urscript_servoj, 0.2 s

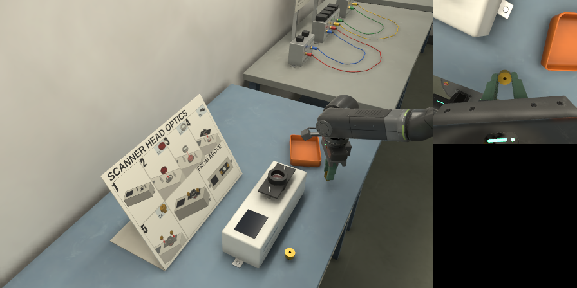R joints 3 34 77 0 69 -41, 575 -89 855, 0 0 -100, 62 -79 0, 24. Torso joints 291. Base. Camera 287 805 1666, 50 -61 -62, -79 -62 -3
servoj([0.0444, 0.5941, 1.3466, -0.0050, 1.1996, -0.7090])
rq_move(199)
set_torso([0.291])
set_base([0.000, 0.000, 0.0000])

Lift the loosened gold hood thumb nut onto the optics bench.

servoj([0.0462, 0.6142, 1.3697, -0.0012, 1.1545, -0.6963])
rq_move(254)
